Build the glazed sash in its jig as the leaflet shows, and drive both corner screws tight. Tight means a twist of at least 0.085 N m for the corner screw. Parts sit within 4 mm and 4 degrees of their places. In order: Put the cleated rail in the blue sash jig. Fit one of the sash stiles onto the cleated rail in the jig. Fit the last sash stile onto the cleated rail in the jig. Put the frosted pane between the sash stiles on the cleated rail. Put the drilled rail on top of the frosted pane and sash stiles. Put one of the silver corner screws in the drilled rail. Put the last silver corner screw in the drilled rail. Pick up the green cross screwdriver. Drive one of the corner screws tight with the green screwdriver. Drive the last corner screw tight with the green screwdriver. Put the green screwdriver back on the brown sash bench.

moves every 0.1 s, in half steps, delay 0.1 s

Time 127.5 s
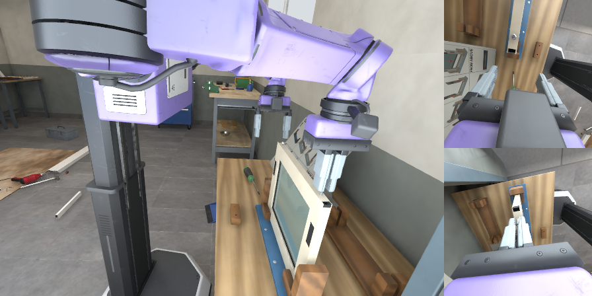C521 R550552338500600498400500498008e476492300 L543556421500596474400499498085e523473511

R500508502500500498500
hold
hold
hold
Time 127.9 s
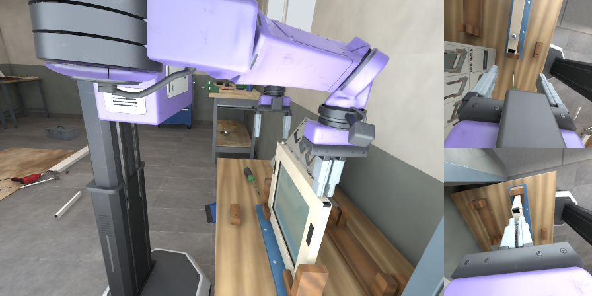C521 R550554338501600498400501498008e476493299 L543556421500596474400499498085e523473511

R500502502500500500516
hold
hold
R500500500
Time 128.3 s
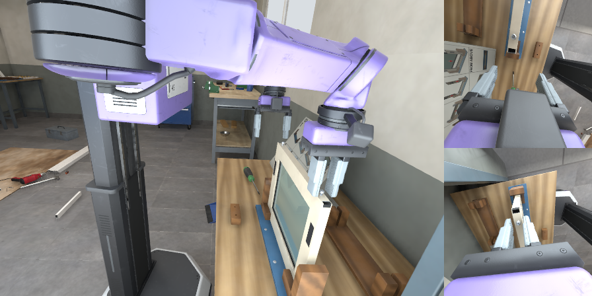C521 R550554338501600498400501498024e476493299 L543556421500596474400499498085e523473511

R498498500 L500502502500500500470
R498486500 L499512514502498499500
R497472497502500500540 L499530529504498499500
R491454487501500502540 L496556550508494500500e499520522
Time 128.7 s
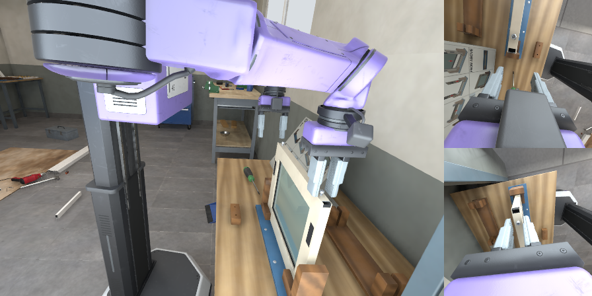C521 R550554338501600498400501498024e476493299 L543557421500596474400499498055e523473511

R485440478501500502540 L493582570510494500500
R478436470501500502528 L492600584514492501500
R475440467 L489612594516490502500
R477454468 L491614597516490502500e500540527
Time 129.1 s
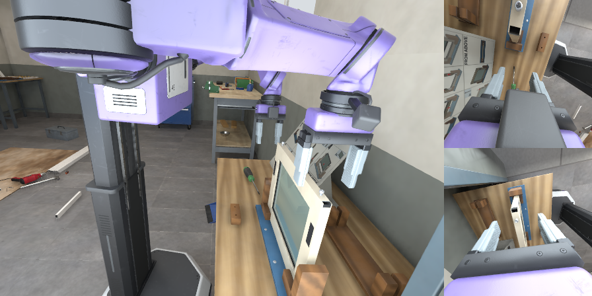C521 R548547336500600499400500498085e473491298 L543566430501598478400499495055e523476515

R482466473 L490616600516490502500e497540528
R488480481 L490616600516490502500e497544528
L490616602518490502500e498546524
L488614602518490502500
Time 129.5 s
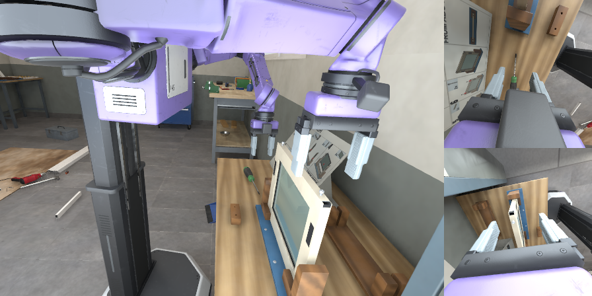C521 R545541331500600499400500498085e469490297 L541583444500599486401499490055e522482519

L486610601516490502500
L486600591514490501500
L491588580512492501500
L494566560510494500500
